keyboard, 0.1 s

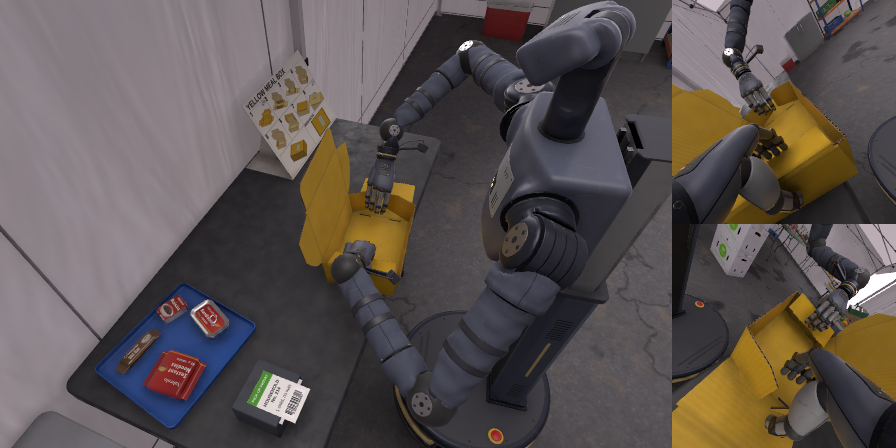R 116 945 960, -14 99 -2, -16 -4 -99, 60, tips 15 9 124, 21 84 125, 4 84 125, -12 85 122, -28 87 109. L 55 935 697, 4 98 19, -27 19 -94, 62, tips 15 -8 125, 22 -85 126, 4 -85 125, -12 -86 121, -27 -88 109. Base. Camera 1759, -2 73 68, 100 3 0

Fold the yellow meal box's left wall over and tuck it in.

R> a8 w3 q2 j2 x1 L> x15
